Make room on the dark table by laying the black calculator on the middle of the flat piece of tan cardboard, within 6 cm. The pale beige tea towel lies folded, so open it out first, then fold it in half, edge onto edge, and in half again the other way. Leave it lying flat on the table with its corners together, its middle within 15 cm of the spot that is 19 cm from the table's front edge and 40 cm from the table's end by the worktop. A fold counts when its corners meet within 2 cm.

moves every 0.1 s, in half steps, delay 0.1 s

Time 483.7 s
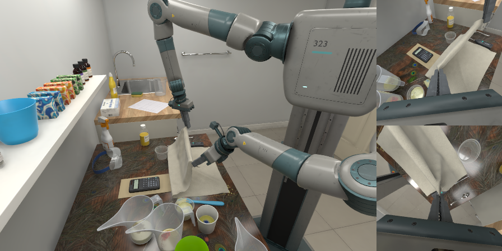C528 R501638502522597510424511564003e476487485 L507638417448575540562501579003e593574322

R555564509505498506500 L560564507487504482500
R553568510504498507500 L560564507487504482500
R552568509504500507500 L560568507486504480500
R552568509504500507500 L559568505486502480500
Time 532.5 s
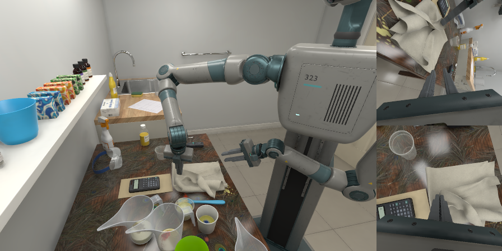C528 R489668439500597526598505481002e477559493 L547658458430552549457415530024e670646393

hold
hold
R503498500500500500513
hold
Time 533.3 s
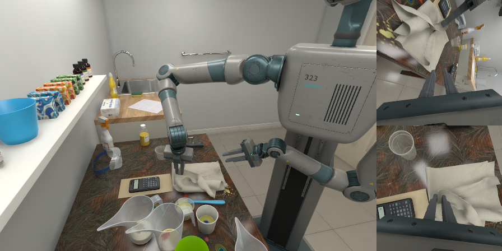C528 R489668439501597526598505481015e477559493 L548657456431554548456416531024e670646392

hold
hold
R500488503
R497474505
R496460511
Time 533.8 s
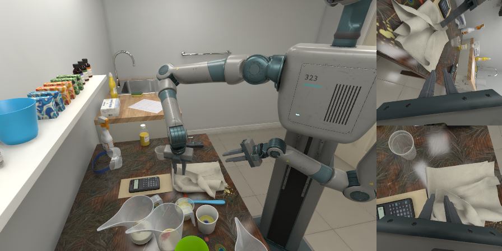C528 R489668439501597526598504481030e477559493 L548657456431554548456416531024e670646392

R499452517
R504446523498506501510
R509440532495512504500
R515434540494518505520
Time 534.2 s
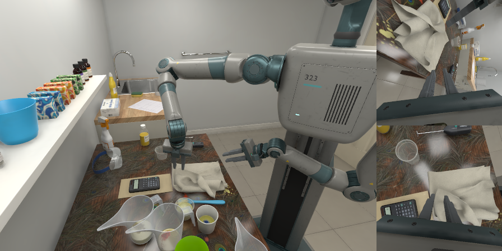C528 R488660442500597526598505480030e477550495 L548657456431554548456416531024e670646392

R520432546491520505500
R518442540493518504500
R512464524
hold
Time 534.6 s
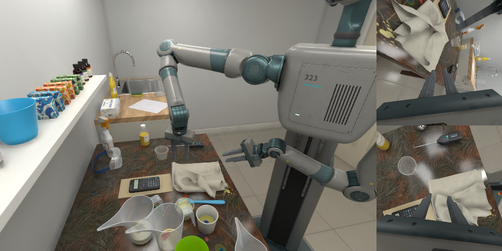C528 R490651448500598522595507471050e480530499 L548657456431554548456416531024e670646392

hold
hold
hold
hold
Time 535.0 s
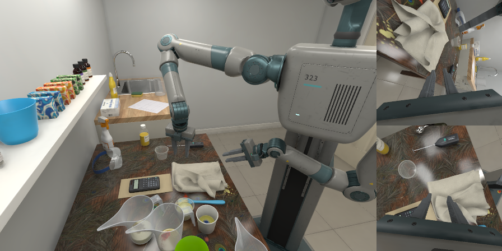C528 R491648450500598521594507468050e480526499 L548657456431554548456416531024e670646392

R495534494501498502496
R486568486504494502494
R482592481505492503500
R483588483505492503500
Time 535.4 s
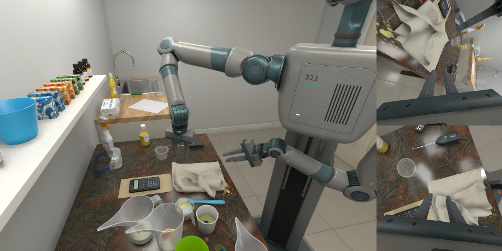C528 R490653449500598522595507469044e479532498 L548657456431554548456416531024e670646392

R490574488
R496558493
R500546497
R502536499
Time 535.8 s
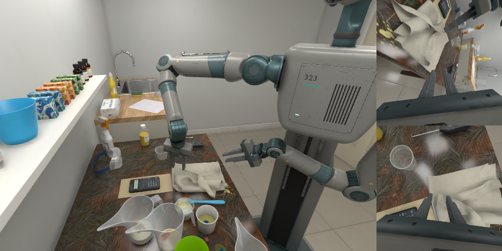C528 R487667447498597524596509472044e478549496 L548657456431554548456416531024e670646392

R503524500
hold
R503502500
hold
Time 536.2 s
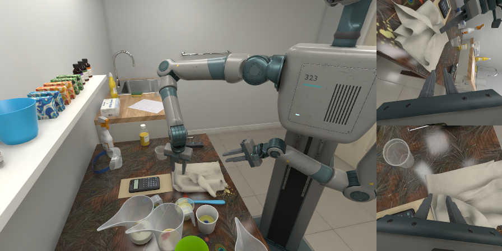C528 R487672447498597524596509472044e478554496 L548657456431554548456416531024e670646392

R503498500500500500489
hold
hold
hold
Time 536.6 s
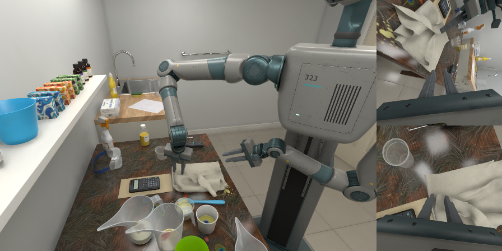C528 R487672447498597524596509472033e478554496 L548657456431554548456416531024e670646392

R502498499500500500489
hold
R502498499500500500489
hold
